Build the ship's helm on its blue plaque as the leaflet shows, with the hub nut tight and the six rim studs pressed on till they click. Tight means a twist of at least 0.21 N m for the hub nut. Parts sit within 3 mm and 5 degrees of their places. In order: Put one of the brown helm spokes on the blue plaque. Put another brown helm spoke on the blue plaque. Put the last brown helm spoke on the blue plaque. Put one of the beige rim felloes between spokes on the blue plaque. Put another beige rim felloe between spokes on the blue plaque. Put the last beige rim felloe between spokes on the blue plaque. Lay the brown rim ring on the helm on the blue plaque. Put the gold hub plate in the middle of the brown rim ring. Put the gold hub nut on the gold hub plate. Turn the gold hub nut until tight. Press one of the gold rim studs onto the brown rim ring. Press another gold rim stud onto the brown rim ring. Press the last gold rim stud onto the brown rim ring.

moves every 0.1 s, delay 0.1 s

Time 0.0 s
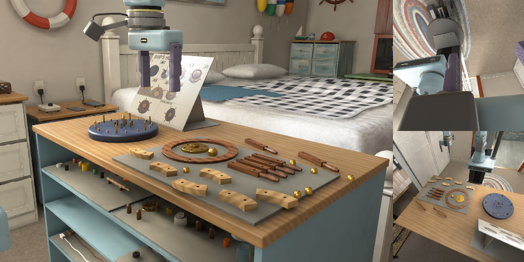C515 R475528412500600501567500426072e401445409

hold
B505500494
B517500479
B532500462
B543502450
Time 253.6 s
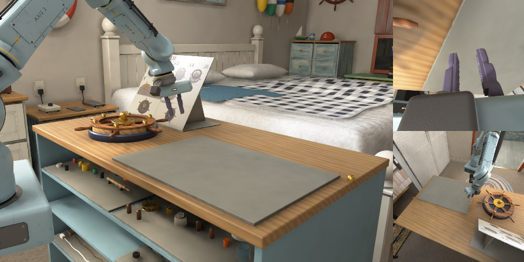C515 R484566525524597499597476496024e425472477

R552499464494479495500
R553499464494479495500
R553500464493479495500
R553500463492479495500
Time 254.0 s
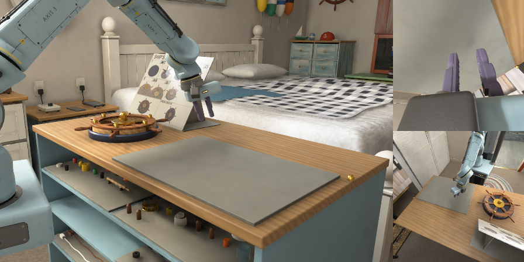C515 R507566508532595499590470531024e438472468

R553500463492479495500
R552500464492479495500
R553500463491479495500
R552501464491480495500
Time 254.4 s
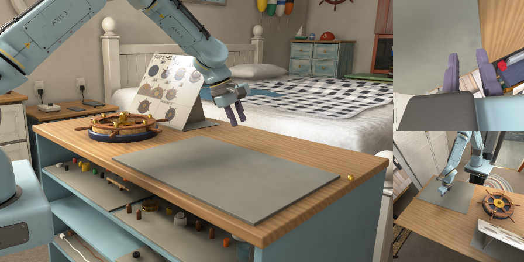C515 R531565492539592498573470561024e452475458

R554502462491479494500
R553505463490480495500
R553506463490480495500
R552508464490480495500
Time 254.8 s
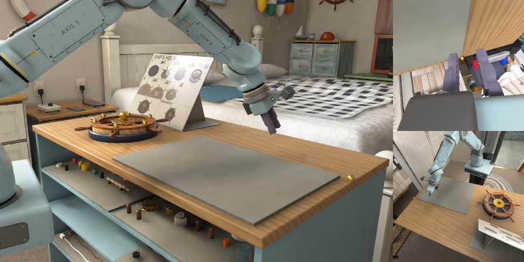C515 R553566475547588498548477584024e465483446

R551509464489481495500
R549512467489482495500
R544515470490484495500
R536516475492487496500
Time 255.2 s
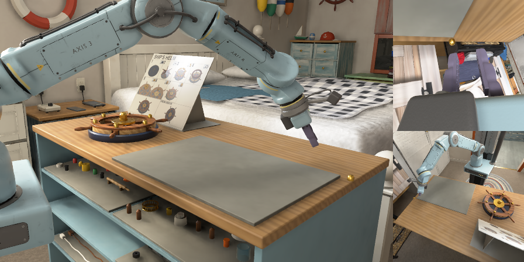C515 R576571459553585498521490597024e478497434

R527518482494490497500
R517516489496493498500
R509513494498497499500
R504509498499499499500
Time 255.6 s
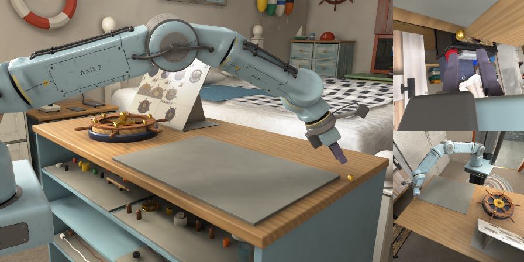C515 R588578450557582498505499600024e485511429

hold
hold
hold
hold
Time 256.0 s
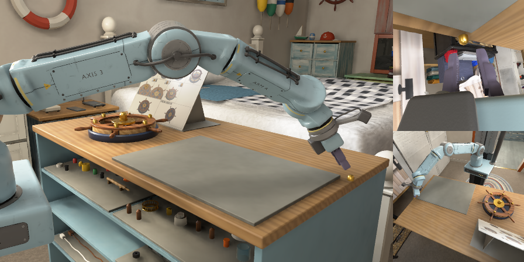C515 R589580450557582498504500600024e486513429

R504505500500501500500
R508511499500502500500
R510515499
R511513500500501500500
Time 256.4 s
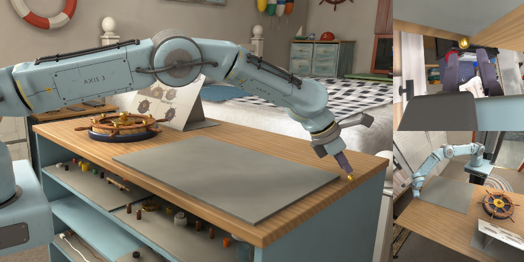C515 R591583449557582497506500600024e487517429

R509511500
R506508500
hold
hold
